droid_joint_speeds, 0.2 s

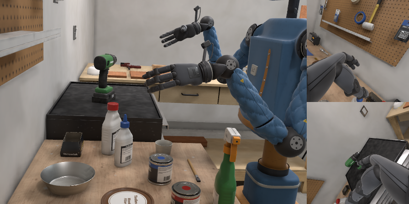R joints 12 41 39 136 72 -89 105, 420 -367 411, 56 81 -18, 70 -58 -43, 96, tips 17 -13 122, 29 106 124, 6 107 125, -18 107 121. L joints 19 16 -6 128 -4 -70 87, 566 254 300, 77 -46 -43, -57 -81 -16, 75, tips 17 -1 124, 28 -92 125, 6 -92 125, -17 -93 121. Torso joints 467. Camera 688 1230 479, -12 -96 -25, -99 11 7

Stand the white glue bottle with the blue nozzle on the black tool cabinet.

[-0.01, -0.01, 0.00, 0.00, 0.00, 0.00, -0.01, 0.00, 0.000, 0.000, 0.000, 0.000, 0.000, 0.000, 0.000, 0.000, 0.000, 0.000, 0.000, 0.000, 0.47, -0.03, -0.26, -0.31, -0.06, -0.81, -0.08, 0.28, 0.000, 0.012, 0.000, 0.000, -0.001, 0.000, 0.000, 0.001, 0.000, 0.000, 0.000, 0.000, 0.002]
